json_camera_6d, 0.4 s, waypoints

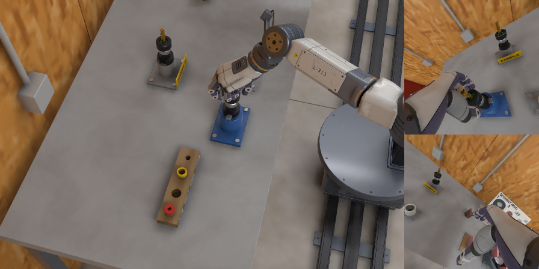R 234 -497 1337, 2 52 85, -97 -21 15, 96, tips 15 -12 123, 21 106 124, 4 106 125, -13 107 122, -28 104 102. L 75 -105 1276, 3 52 86, 100 -8 2, 47, tips 15 -16 124, 24 -78 125, 7 -78 125, -10 -40 66, -21 -39 60. Camera 1184, -2 -52 -85
{"right": {"position": [0.234, -0.497, 1.337], "rotation": [-0.259, 0.827, -0.499, -0.966, -0.209, 0.154], "gripper": 0.096, "thumb": [0.015, -0.012, 0.123], "index": [0.021, 0.106, 0.124], "middle": [0.004, 0.106, 0.125], "ring": [-0.013, 0.107, 0.122], "little": [-0.028, 0.104, 0.102]}, "left": {"position": [0.075, -0.105, 1.276], "rotation": [-0.079, -0.853, 0.516, 0.996, -0.084, 0.015], "gripper": 0.047, "thumb": [0.015, -0.016, 0.124], "index": [0.024, -0.078, 0.125], "middle": [0.007, -0.078, 0.125], "ring": [-0.010, -0.040, 0.066], "little": [-0.021, -0.039, 0.060]}}

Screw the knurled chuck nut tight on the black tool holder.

{"right": {"position": [0.234, -0.497, 1.337], "rotation": [-0.259, 0.827, -0.499, -0.966, -0.209, 0.155], "gripper": 0.096, "thumb": [0.015, -0.012, 0.123], "index": [0.021, 0.106, 0.124], "middle": [0.004, 0.106, 0.125], "ring": [-0.013, 0.107, 0.122], "little": [-0.028, 0.104, 0.102]}, "left": {"position": [0.072, -0.104, 1.275], "rotation": [-0.858, -0.428, 0.284, 0.513, -0.741, 0.433], "gripper": 0.047, "thumb": [0.015, -0.016, 0.124], "index": [0.024, -0.078, 0.125], "middle": [0.007, -0.078, 0.125], "ring": [-0.010, -0.040, 0.066], "little": [-0.021, -0.039, 0.060]}}
